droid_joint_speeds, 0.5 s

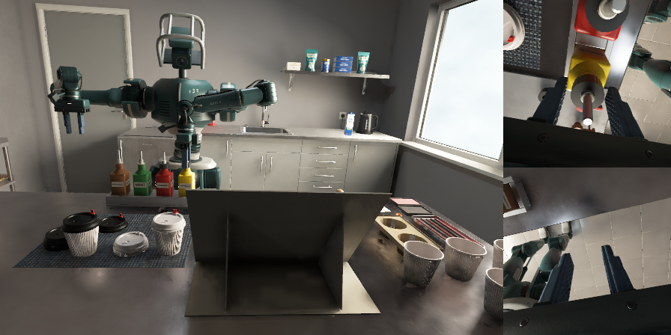R joints 115 95 -94 131 -77 108 38, 278 -379 262, 0 0 -100, 1 -100 0, 36. L joints 102 27 -104 116 96 -78 -5, 367 63 167, 0 0 -100, -100 3 0, 47. Torso joints 506. Base. Camera 1460 233 467, -96 7 -27, 6 100 5

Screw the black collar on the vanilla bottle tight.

[0.00, 0.00, 0.00, 0.00, 0.00, 0.00, 0.00, 0.68, 0.08, -0.02, -0.09, 0.00, 0.05, 0.08, 2.01, 0.57, 0.001, 0.000, 0.000, 0.000]
